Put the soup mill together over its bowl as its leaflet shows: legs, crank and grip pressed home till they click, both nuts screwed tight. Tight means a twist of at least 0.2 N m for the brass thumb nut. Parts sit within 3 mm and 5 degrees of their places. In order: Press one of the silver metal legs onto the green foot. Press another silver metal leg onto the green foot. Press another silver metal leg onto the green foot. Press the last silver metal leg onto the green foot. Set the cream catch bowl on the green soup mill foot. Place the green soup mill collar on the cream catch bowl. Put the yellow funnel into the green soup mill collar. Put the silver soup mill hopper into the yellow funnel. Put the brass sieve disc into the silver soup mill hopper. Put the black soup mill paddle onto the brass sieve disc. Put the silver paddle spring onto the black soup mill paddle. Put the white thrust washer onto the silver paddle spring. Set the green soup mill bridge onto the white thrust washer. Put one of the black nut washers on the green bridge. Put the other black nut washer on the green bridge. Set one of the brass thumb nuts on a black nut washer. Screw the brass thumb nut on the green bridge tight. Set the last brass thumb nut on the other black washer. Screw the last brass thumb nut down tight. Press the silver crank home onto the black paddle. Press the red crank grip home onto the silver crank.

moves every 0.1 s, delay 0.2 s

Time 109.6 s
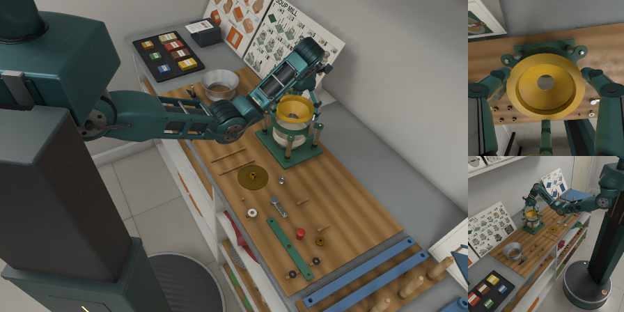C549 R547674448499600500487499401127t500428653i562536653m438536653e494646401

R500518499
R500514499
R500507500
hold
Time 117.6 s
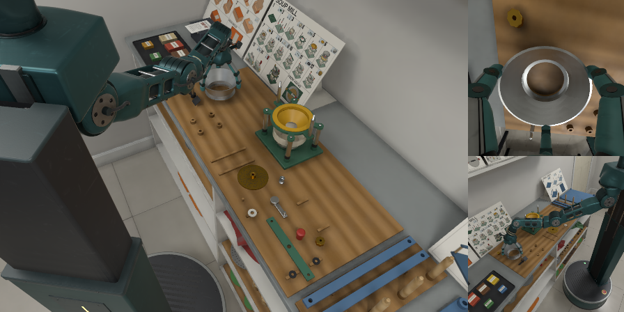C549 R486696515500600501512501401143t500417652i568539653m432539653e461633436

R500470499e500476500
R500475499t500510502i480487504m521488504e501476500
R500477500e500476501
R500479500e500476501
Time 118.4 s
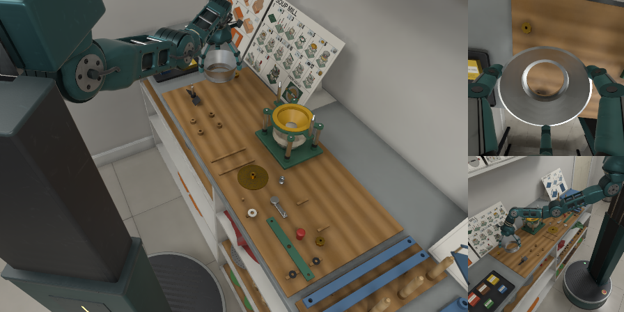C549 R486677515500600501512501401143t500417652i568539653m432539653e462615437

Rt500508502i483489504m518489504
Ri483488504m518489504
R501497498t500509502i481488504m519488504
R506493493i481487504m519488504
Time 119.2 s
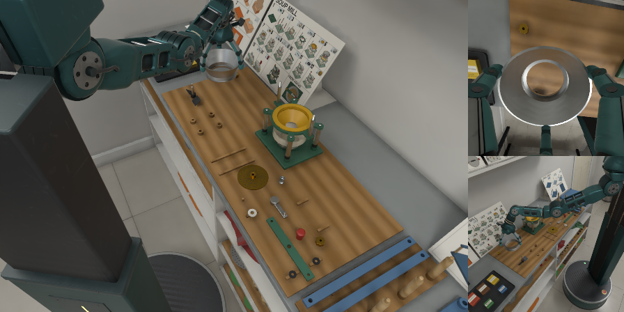C549 R489674511501600501511501401143t500417652i568539653m432539653e464621432

R537468460500502501500i484488504m517489504
R539467458499503500500t500509502i482488504m518488504
R538467458499503500500t500510503i481487504m520487504
R538466459499502500500t500511503i480486504m520487504
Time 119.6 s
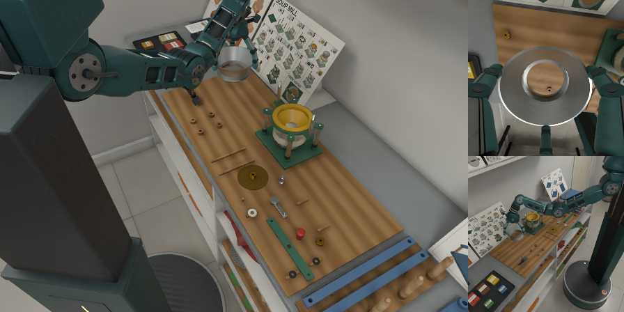C549 R503662496500600502508502400143t500417652i568539653m432539653e471626424

R538467459499502500500t500510503i481486504m520487504
R537469460499503500500i481486504m520487504
R536475461i481486504m520487504
R538485460500502500500i481486504m520487504
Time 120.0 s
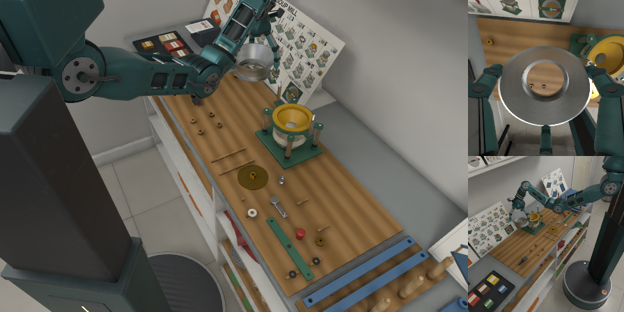C549 R519648478501600501504501400143t500417652i568539653m432539653e482624417

R539495458500503500500i481486504m520487504
R538501459500503500500i481486504m519487504
R535506462500502500500i481486504m519487504
R529516468500502500500i481486504m519487504
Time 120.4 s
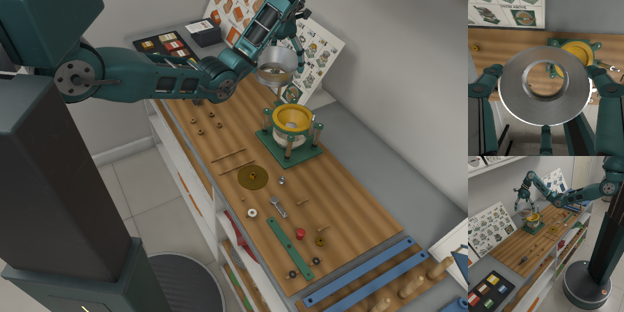C549 R535643461501600501501501400143t500417652i568539653m432539653e491622408

R522526475i481486504m519487504
R513533485499501500500i482486504m519487504
R506535493i482486504m519487504
R502529498i482486504m519487504
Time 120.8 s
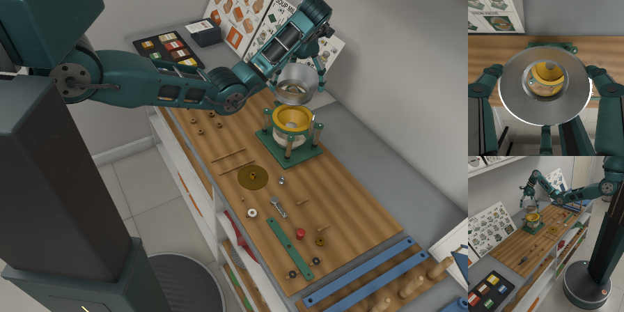C549 R547654448500600501498501400143t500417652i568539653m432539653e494625400

R500520500i482485504m519487504
R500510500i482485504m519487504
Ri482485504m519487504
Ri482485504m519487504
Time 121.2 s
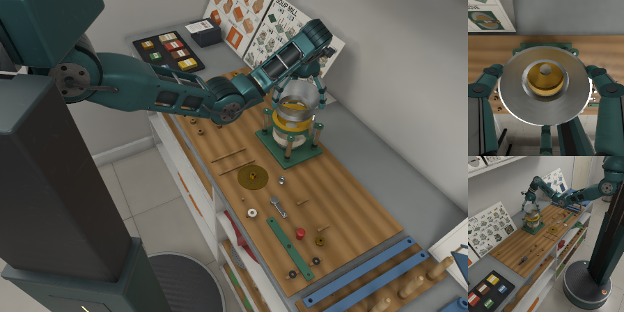C549 R547663447500600501498501400143t500417652i568539653m432539653e493628399

Ri482485504m519487504
Ri482485504m519486504
Ri482485504m519486504
R499503500501500499500i482485504m519486504
R499511500502500499500i482485504m519486504
R500515500i482485504m519486504
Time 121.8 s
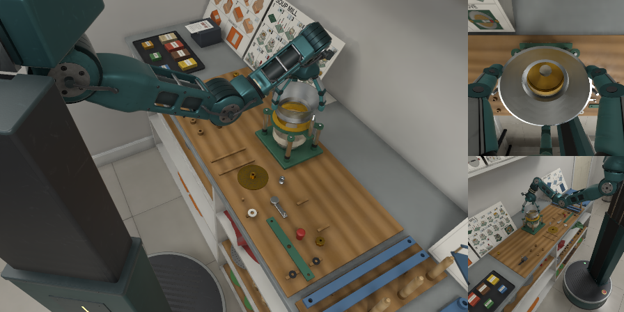C549 R547664447501600501498501400143t500417652i568539653m432539653e492629399

R500513499i482485504m519486504
R500508500i482484504m519486504
R500503500500500499500i482484504m519486504
Ri482484504m519486504
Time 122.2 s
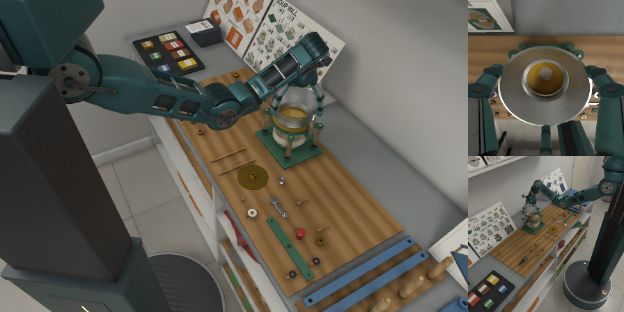C549 R547670447501600502498502400143t500417652i568539653m432539653e491631398

Ri482484504m519486504
Rt501509503i483486504m518487504
R499500500t500504501i492493502m508494502
Rt500500499i500500501m500500501
Rt500499500i501500500m499500500
R500500500t500498500i501500500m499500500
Rt500498501i501500501m499501501
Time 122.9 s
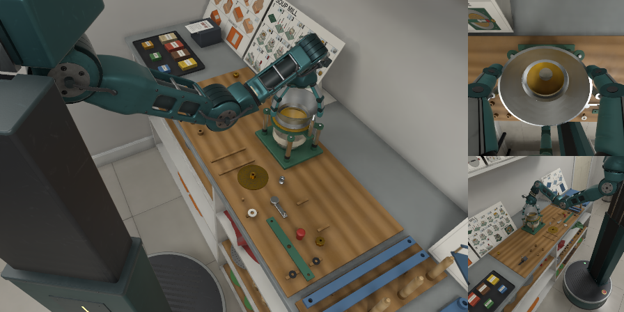C549 R547669447502600502498502400147t500416651i569540653m431540653e490632398

Rt500497499i502501500m497501500
Rt500494496i508504496m492505496
Rt500495497m493504496
hold
Rt500499500
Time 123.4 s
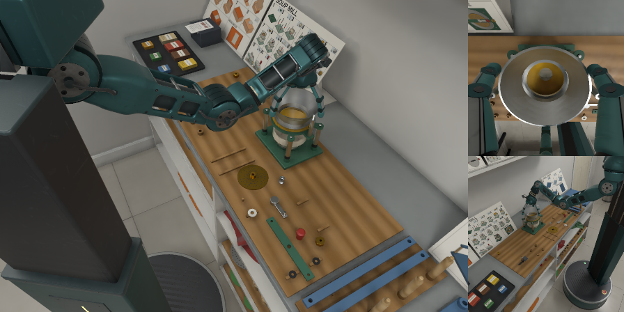C549 R547669447502600502498502400148t500410649i574543651m425543651e491632398

Rt500501500
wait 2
Ri501500500
R500495500
R500488500
R500482500
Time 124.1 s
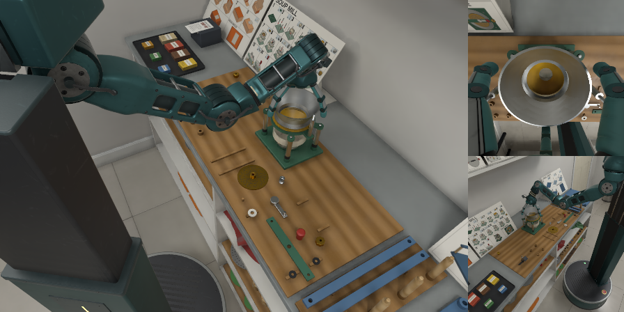C549 R547669447502600502498502400148t500409649i579545649m422545649e491631398

R500480500
R500484500
R499492500
hold
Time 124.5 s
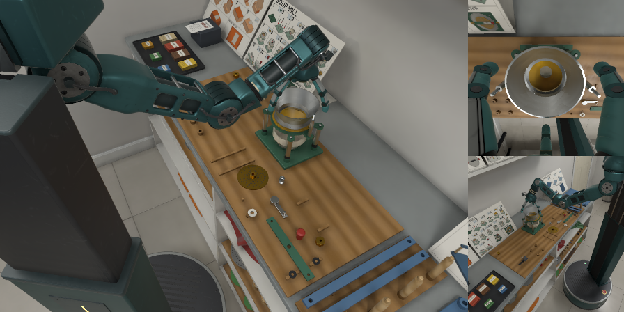C549 R547662447502600503498503400148t500409649i579545649m422545649e492629399

R500500500
Rt500501501i499499501
R497496496500502500500t500506504i494496504m505497504
R491490489500506500500t500512504i489494504m510494504
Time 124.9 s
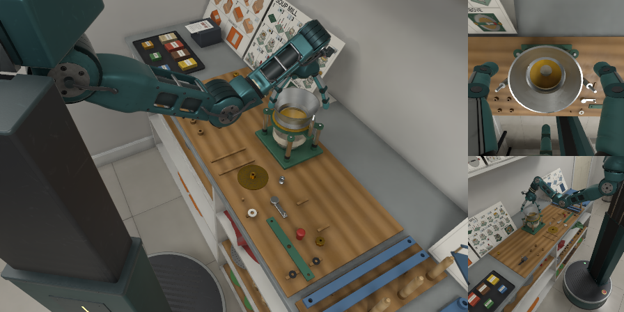C549 R547661447502600502498502400148t500410649i579545649m422545649e492629399

R483490480500510501500t500511502i488493502m511494503
R476494472500514501500t500507501i490494501m510494501
R469501463499518501500t500502500i490495500m510494500
R463507456499522501500t500502500i490494500m509495500
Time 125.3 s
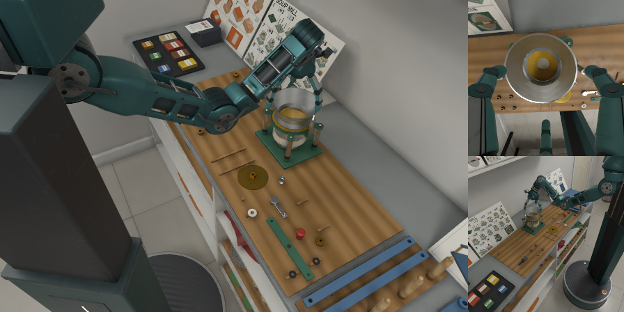C549 R541658440502600503485503401137t500422653i565538653m434538653e488636395

R461514454499523501500t500506500i491495500m509495500
R463519457499522501500t500510500i491495500m510495500
R467527461498520502500t500510500i490494500m510494500
R471537466498518502500t500509500i490494500m510494500
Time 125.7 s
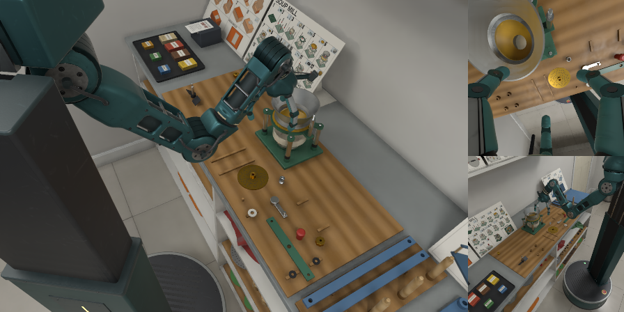C549 R525663421502600502454503411114t500429653i554531653m445532653e473652385

R478544475499513501500t500508500i490494500m510494500
R488547485499507500500t500509500i490494500m510494500
R495549493499503500500t500509500i490494500m510494500
R498549498t500510500i489494500m510494500
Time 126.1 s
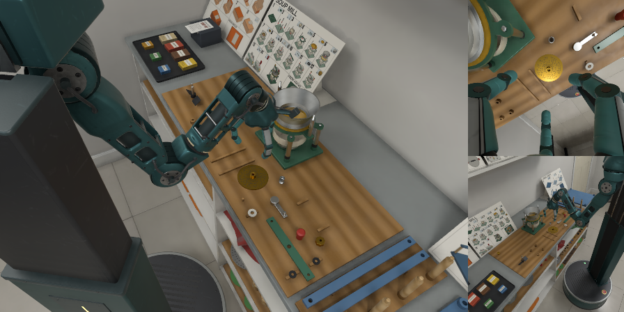C549 R516682410501600500438501422084t500442653i540523653m459524653e455661376

R500542500t500509500i489494500m511494500
R500530500t500511500i489494500m511494500
R500517500t500512500i495497500m510494500
R499507500t500513500i495497500m505497500
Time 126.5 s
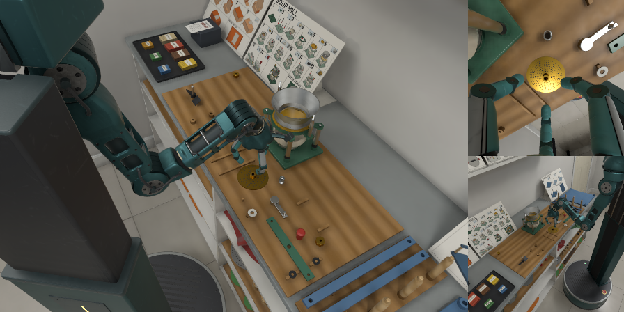C549 R515697410500600500437500422059t500453653i529517653m470517653e447664372

Rt500513499i496498499m504498499
Rt500507499i498499499
Rt500507498i489493496m511493496
Rt500503500i499499500m501500500
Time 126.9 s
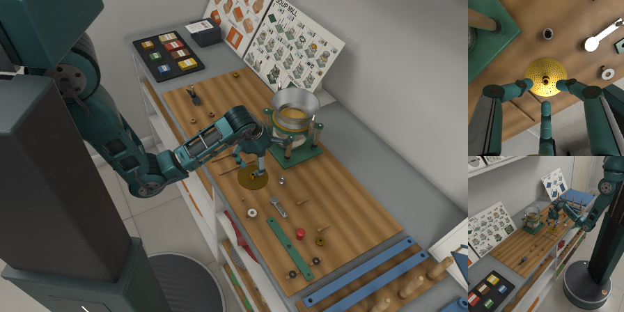C549 R515699410501600500437501422041t500469652i524514652m477514652e447664372

Rt500503501
R501503500t500503500i498499500m501499500
R501511500500501501500t500510496i488493494m512493494
R501518500t500501500i502501501m498501501
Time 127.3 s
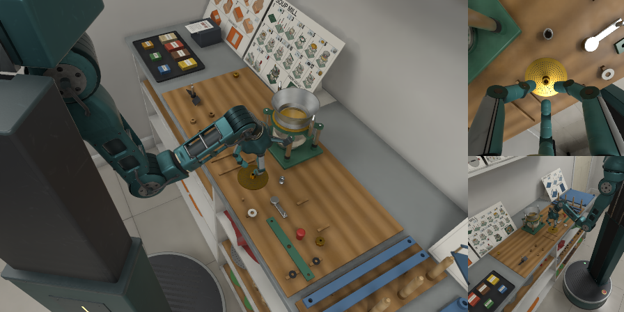C549 R515700410501600500437501422033t500473652i521512652m479512652e446664372

R501521500
R500520500
R500516500
R500510500
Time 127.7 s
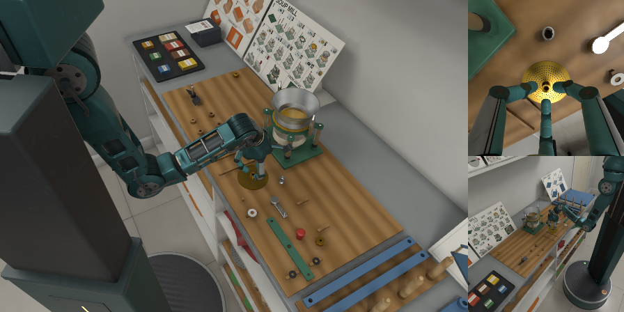C549 R516708410500600500437500423034t500474652i521512652m479512652e445664371

hold
R500501500
hold
hold
Rt500505500i496497500m505497500
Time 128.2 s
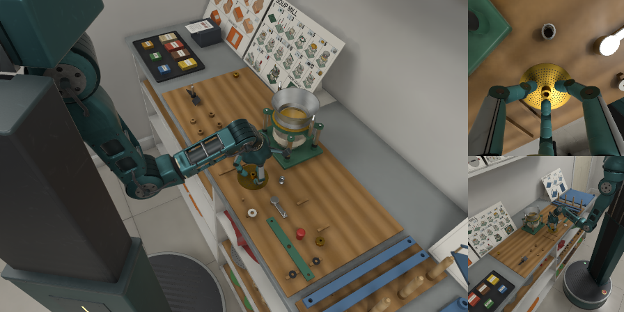C549 R516710410500600500437500423035t500474652i522513653m478513653e445664371

Rt500510500i491495500m509495500
Rt500512500i489494500m511494500
Rt500503500i497498499m503498499
Rt500510496i487492493m513492493
Rt500517490i478487485m523487485
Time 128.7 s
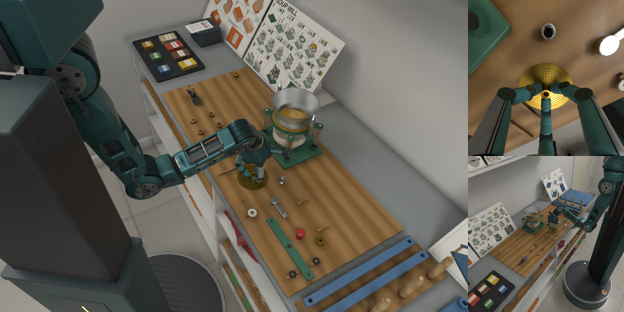C549 R516710410500600500437500423016t500484652i514508652m486508652e445664371

Rt500524485i471483477m530483477
hold
Rt500524485i472484478
hold
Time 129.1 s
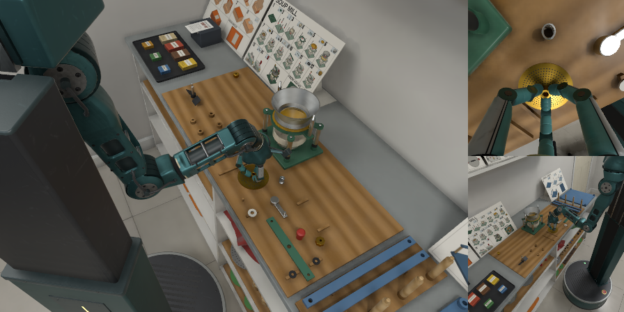C549 R516710410500600500437500423011t500486651i511506651m488507651e445664371

hold
R500489500
R500477501
R503463504
R506452508500499500500
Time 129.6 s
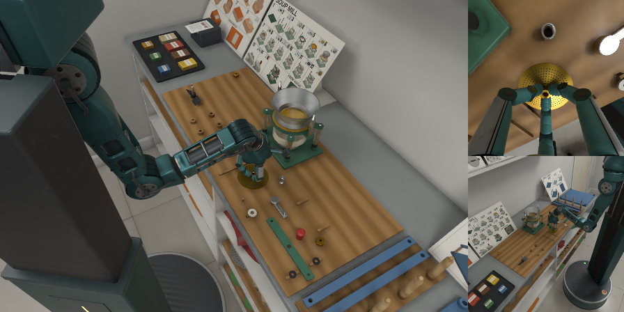C549 R516707410500600500437500423010t500486651i511506651m488507651e446664371

R511443513
R514438516500499501500
R515436517500498501500
R515438518
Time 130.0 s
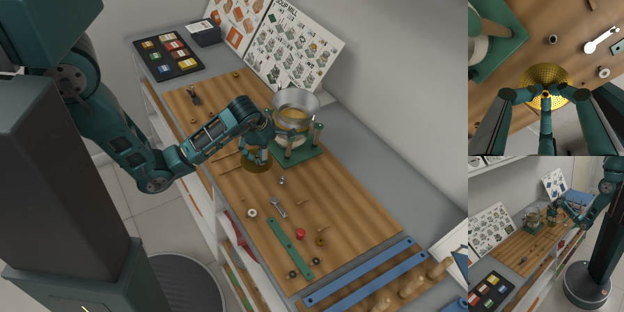C549 R520683415500600500437501422010t500486651i511506651m489507651e458660377

R518450522500498500500
R522464527500497500500i473483479m528483478
R530479536500496500500
R536491544500495500500
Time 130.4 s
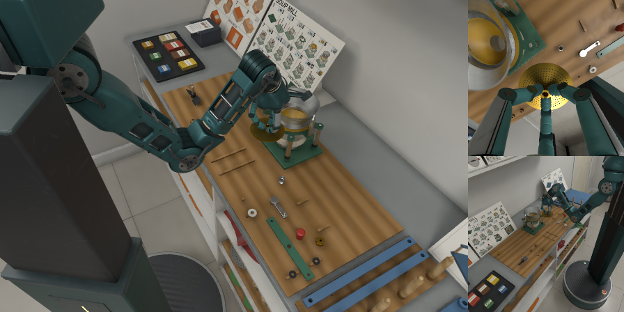C549 R526663422500600501440501420010t500486651i511506651m489507651e475650388

R538502546500495500500
R535509542500495500500i473483479m527483478
R526515531i473483479m527483478
R516519519501498499500i474483479m527483478
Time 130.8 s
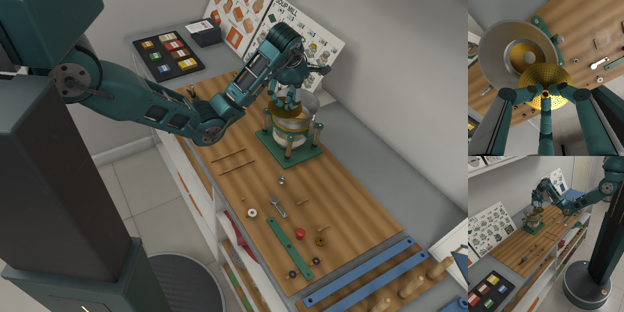C549 R541661440499600499445499416010t500486651i511506651m489507651e485637398

R508522509i474483479m527483478
R502521503i474483480m527483479
R500514500i474483480m527483479
R500505499501500499500i474483480m527483479
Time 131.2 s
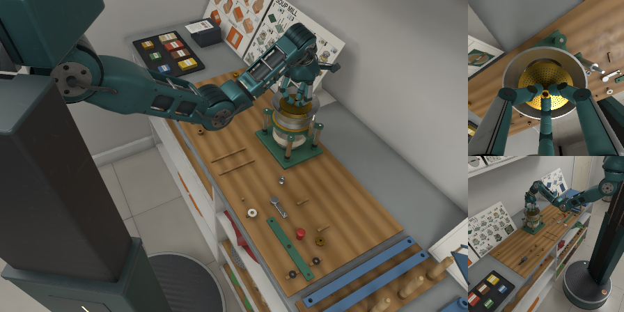C549 R548670448499600500448499415010t500486651i511506651m489507651e486635400

Ri474483480m527483479
Ri474483480m527482479
R499501500i474483480m527482479
R499509500501500499500i474483480m527482479
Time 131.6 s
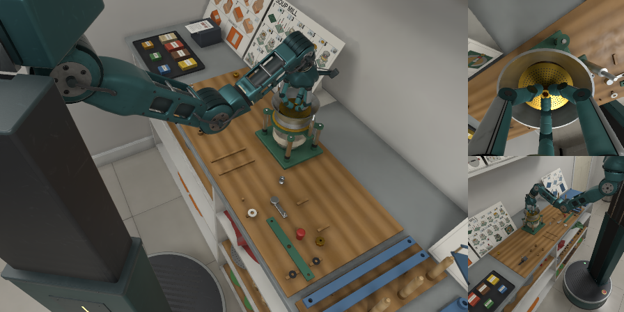C549 R548671447500600500448500415010t500486651i511506651m489507651e486636399

R499517499502500498500i474483480m527482479
R499519498i474482480m527482479
R499515499i474482480m527482479
R500509500i474482480m527482479
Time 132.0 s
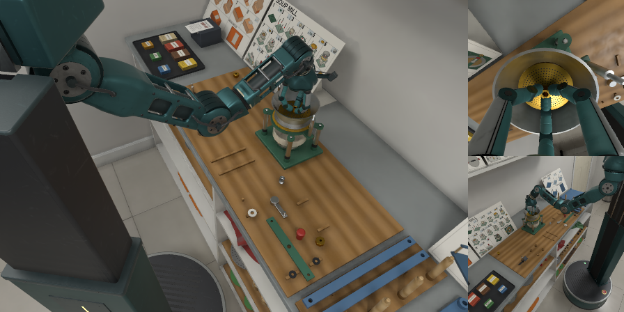C549 R547676447501600502448502415010t500486651i511506651m489507651e484639398

Ri474482479m526482478
Ri474482479m526482478
Ri474482480m526482479
Rt500519489i480486486m521486485
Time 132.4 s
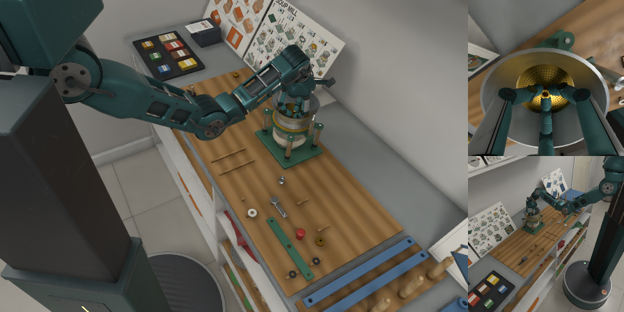C549 R547679447502600502448503415010t500486651i511506651m489506651e483639397

Rt500507497i493495496m507495496
Rt500499500i501500500m499500500
Rt500499500
Rt500499500i501501500m499501500
Rt500498500i502501500m498501500
Rt500494500i505503500m494503500
Rt500492500i508505501m492505501
Rt500491500i509505501m491505501
Rt500493501i508505502m492505502
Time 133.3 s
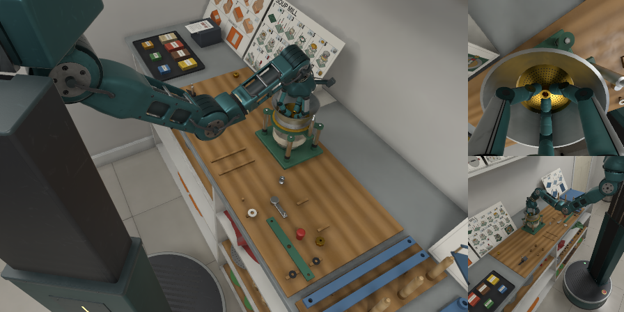C549 R547679447502600502448503415023t500478652i516509651m483510651e483639397

Rt500500501i507504502
Rm495503502
Rt500503500
hold
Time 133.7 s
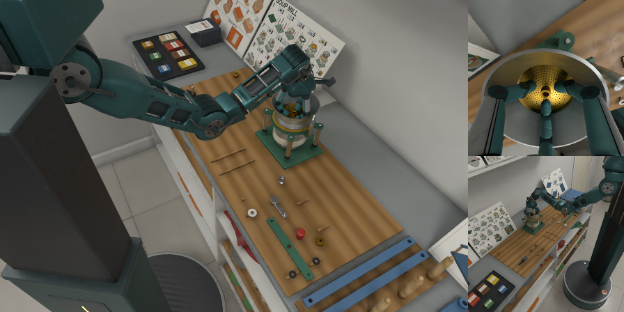C549 R547678447502600502448503415035t500474653i522513652m478513652e483639398

Rm497502502
R499501500
R499492500i502501502
R498481501m498501502
R492471506500498500500i497499500m501499500
